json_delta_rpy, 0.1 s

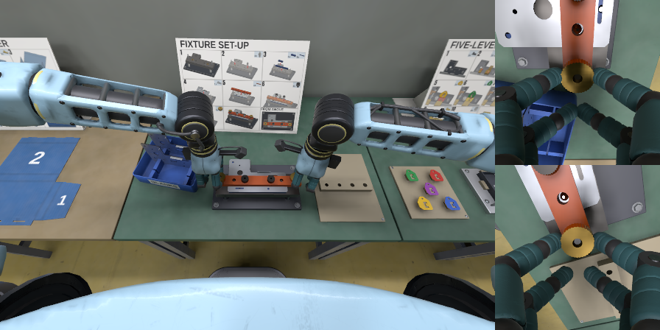R 373 -148 104, -1 0 -100, 94 -33 -1, 24, tips 18 -20 131, 19 21 131, -19 14 129, -19 -12 130. L 380 94 104, 0 0 -100, -100 1 0, 23, tips 19 20 130, 19 -20 131, -19 -6 126, -19 7 126. Base. Head 0 58. Camera 123 0 582, 53 0 -85, 0 -100 0

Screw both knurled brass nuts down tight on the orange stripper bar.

{"right": {"position": {"x": -2.2, "y": 3.0, "z": 0.1}, "rotation": {"roll": 0.0, "pitch": 0.1, "yaw": -12.1}, "grip": 0.08, "ring": {"ring_x": 0.0, "ring_y": 1.2, "ring_z": -0.2}}, "left": {"position": {"x": 3.3, "y": -1.8, "z": -0.1}, "rotation": {"roll": 0.1, "pitch": 0.2, "yaw": -11.9}, "grip": 0.07}}
